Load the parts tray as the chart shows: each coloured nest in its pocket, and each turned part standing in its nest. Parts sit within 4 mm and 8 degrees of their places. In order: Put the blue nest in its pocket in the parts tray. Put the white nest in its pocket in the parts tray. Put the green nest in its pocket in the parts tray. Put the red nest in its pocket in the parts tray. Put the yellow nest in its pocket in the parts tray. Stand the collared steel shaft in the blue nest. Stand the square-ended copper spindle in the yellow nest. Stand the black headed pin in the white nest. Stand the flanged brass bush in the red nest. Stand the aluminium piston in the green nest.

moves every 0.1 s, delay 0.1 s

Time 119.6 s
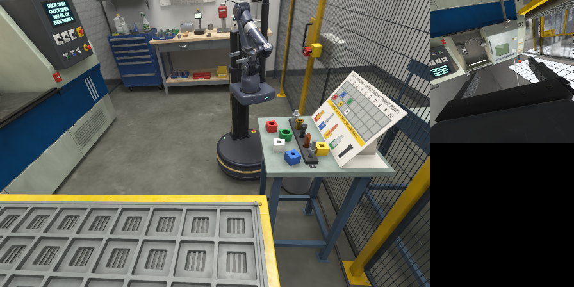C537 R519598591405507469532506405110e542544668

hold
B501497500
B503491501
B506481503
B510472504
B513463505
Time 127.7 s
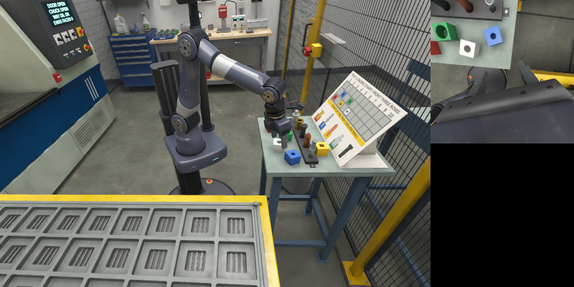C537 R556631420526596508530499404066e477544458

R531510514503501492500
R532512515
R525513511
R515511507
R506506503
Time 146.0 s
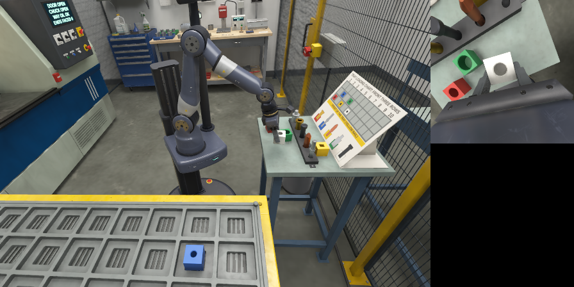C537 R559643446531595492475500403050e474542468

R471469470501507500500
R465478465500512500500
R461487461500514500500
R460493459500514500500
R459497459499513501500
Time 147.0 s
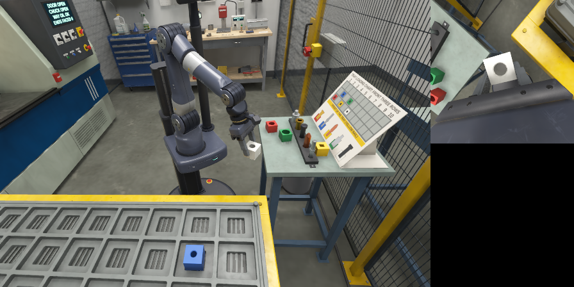C537 R519632405526595482439502421050e455540472

R452501467499510501500
R451500468500510500500
R451500470500511500500
R449501471500512501500
R448501473500512501500
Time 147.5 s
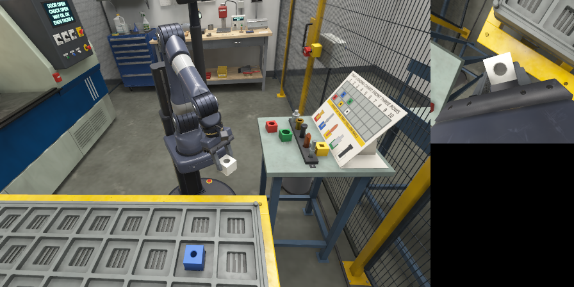C537 R493633388522595477425502434050e454540471

R447501476500513501500
R446500478499513501500
R446500479499512501500
R444501480500512500500
R445501482500512500500
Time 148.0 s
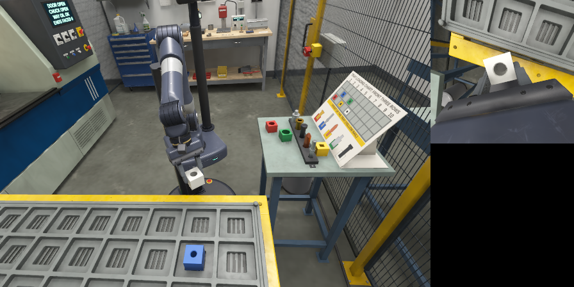C537 R468632377516595473413501451050e454540467

R444501483500512501500
R444501485500512501500
R443501485500512501500
R443501485500511501500
R444501485500511501500
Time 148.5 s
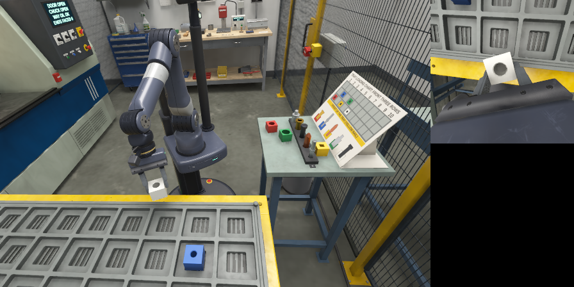C537 R435633366510595471404501473050e449542456

R445501486500512501500
R445502486500514501500
R445503486500516500500
R449503487500516500500
R455504489500513501500
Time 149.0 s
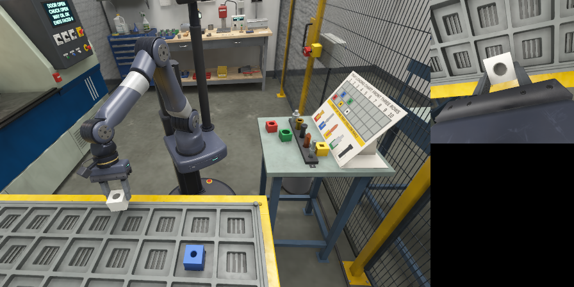C537 R409633359503595470400502496050e441545446

R459506490500508501500
R461507490
R470509492
R483510496
R493506499
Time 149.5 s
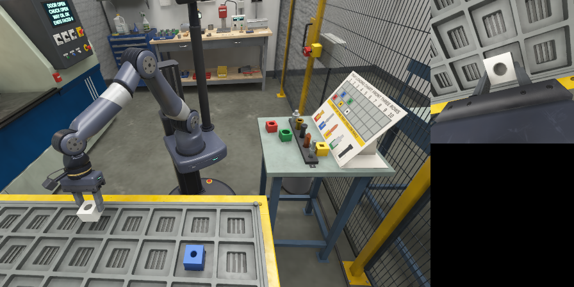C537 R389637353499595470400501506050e431551437

hold
hold
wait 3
R502499501
hold
hold
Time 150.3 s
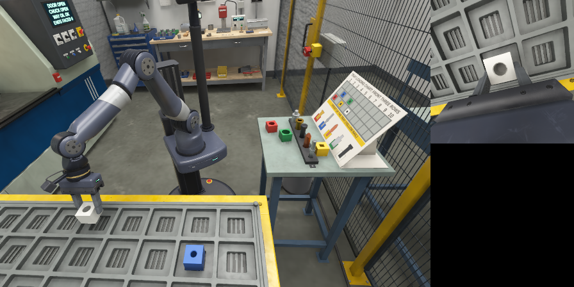C537 R388638353499595470400501506050e430551436

hold
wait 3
R501506501
R502513502499500501500
R503517503
R503517503499500501500
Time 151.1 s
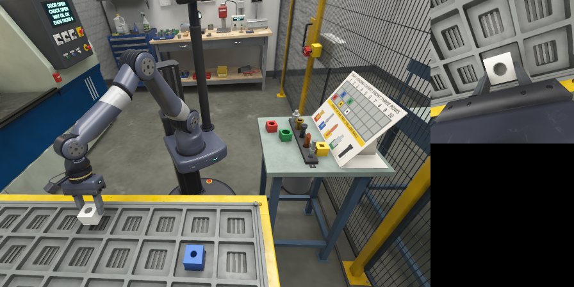C537 R389642353498595469400500506050e430552435

R501516502
R500513501
R500510501
R501507501
R501503501
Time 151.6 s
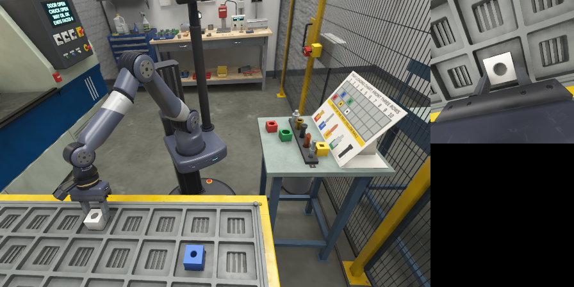C537 R389650353498595469400500505050e428553433

hold
hold
hold
R500501501500500500513
hold
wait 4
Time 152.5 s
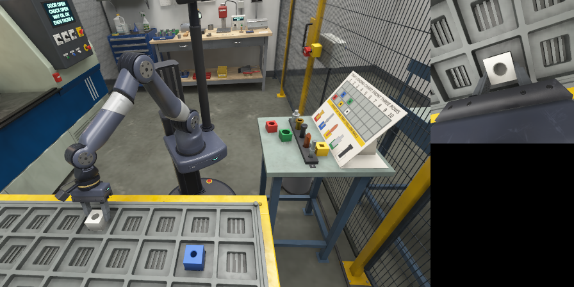C537 R389650354498595468400499505055e428553433

hold
hold
R501499500
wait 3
R500490500
R500478500
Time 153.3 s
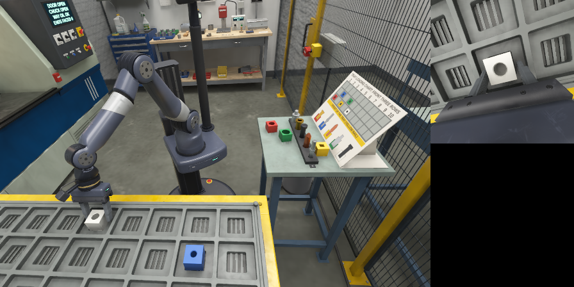C537 R389651354498595468400499505063e428553433

R500465500
R503457501
R519460505
R537471509501498500503
R547482512500491500500
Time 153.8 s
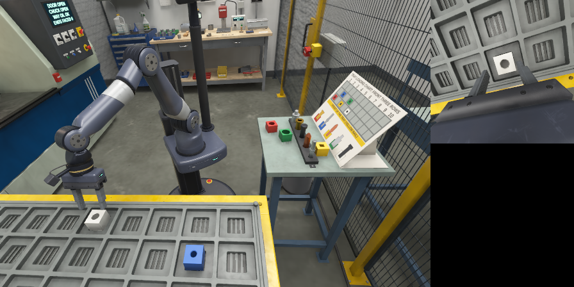C537 R395631355498595468400499505063e436547442

R551491513500485499500
R553497514500484499500
R554500514500485499500
R556501515500486499500
R556501515500487500500
